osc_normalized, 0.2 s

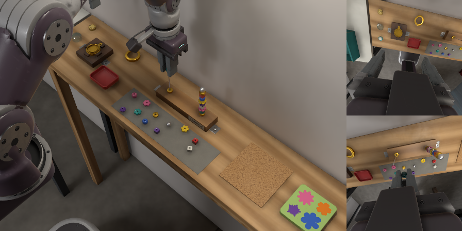R 515 -96 159, 0 -1 -100, 0 -100 1, 14. L 490 188 258, 0 0 -100, 0 -100 0, 94. Base. Camera -2 -655 976, 41 44 -80, 69 -72 -5

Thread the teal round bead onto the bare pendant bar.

[0.091, 0.116, 0.032, 0.000, 0.000, 0.000, 1.00, 0.001, 0.002, -0.001, 0.000, 0.000, 0.000, -1.00, 0.000, 0.000, 0.000]
